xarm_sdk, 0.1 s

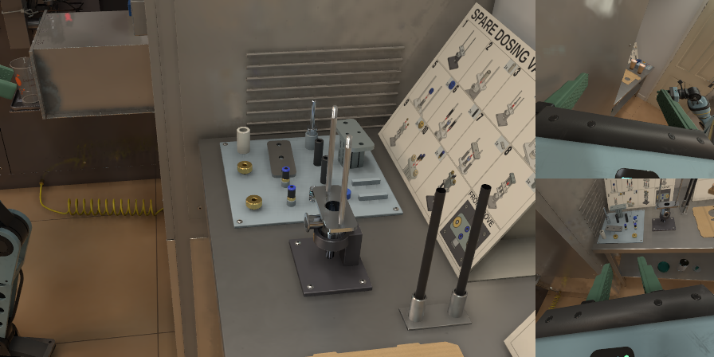R 410 -311 264, 76 42 -50, 50 -86 3, 41. L 332 211 547, 70 -70 -14, -70 -71 7, 110. Base. Camera 852 -1036 646, -10 82 -56, 99 13 2
right.set_servo_cartesian([409.7, -311.3, 263.6, 177.1, -60.0, 32.7])
right.set_gripper_position(313)
left.set_servo_cartesian([331.9, 211.4, 546.7, 154.6, -81.2, -19.1])
left.set_gripper_position(850)
base.move(0.0, 0.0, 0.0)

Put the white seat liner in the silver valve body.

right.set_servo_cartesian([439.2, -303.5, 224.4, 178.2, -55.8, 23.3])
left.set_servo_cartesian([332.2, 211.5, 546.6, 154.3, -81.2, -18.9])
